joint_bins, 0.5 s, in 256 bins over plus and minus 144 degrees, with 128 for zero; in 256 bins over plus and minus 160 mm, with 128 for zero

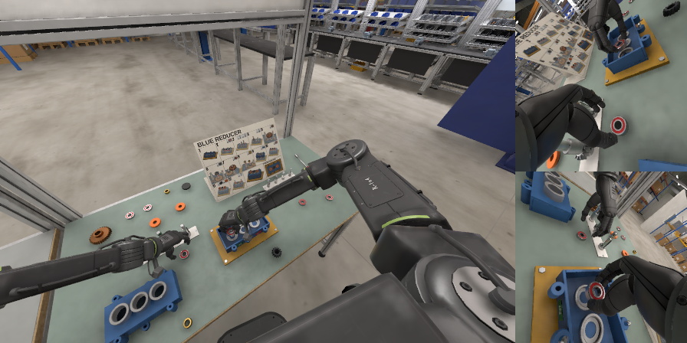R joints 78 31 -122 101 35 -24 50, 450 -35 925, 0 0 -100, 54 84 0, 29, tips 13 18 105, 19 60 106, 6 60 105, -9 36 47, -18 35 43. L joints 79 48 -128 104 25 -18 57, 451 156 914, 0 0 -100, -67 74 0, 48, tips 13 -9 105, 20 -69 106, 6 -69 105, -8 -34 56, -18 -33 50. Torso joints 891. Base. Head -20 45. Camera 131 -27 1563, 66 -24 -71, -34 -94 0

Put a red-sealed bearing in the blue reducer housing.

125 128 129 126 126 129 128 44 128 128 128 128 128 128 128 128 128 128 128 128 128 128 128 128 128 128 128 128 128 128 152 128 128 128 128 128 128 128 128 128 128 128 128 128 128 128 128 128 128 128 128 128
